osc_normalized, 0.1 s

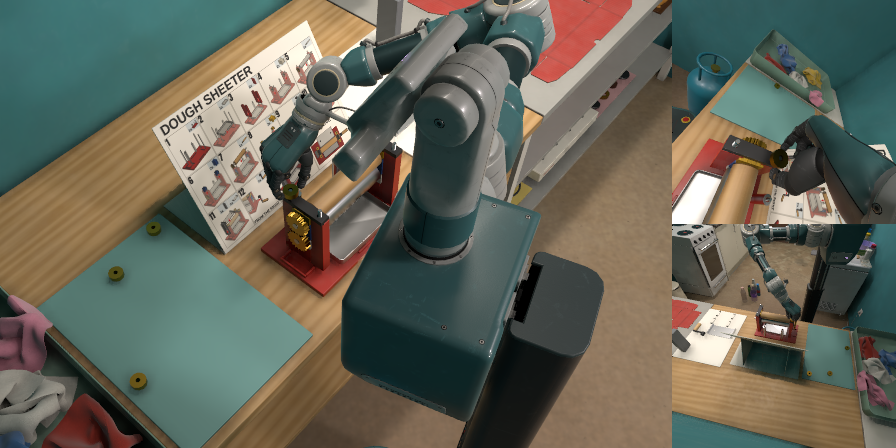R 388 -289 195, 0 0 -100, 44 90 0, 18, tips 17 24 124, 15 70 125, 7 45 70, -10 42 62, -22 41 56. Base. Camera -39 460 1220, 25 -55 -80, -91 -41 0

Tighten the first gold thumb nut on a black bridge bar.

[0.000, 0.000, 0.000, 0.000, 0.000, 0.000, 0.67, -0.042, 0.017, 0.000, 0.039, -0.018, 0.000, 0.000, 0.000, 0.000, 0.000, 0.000, 0.000, 0.000, 0.000, 0.000, 0.000, 0.000, 0.000]
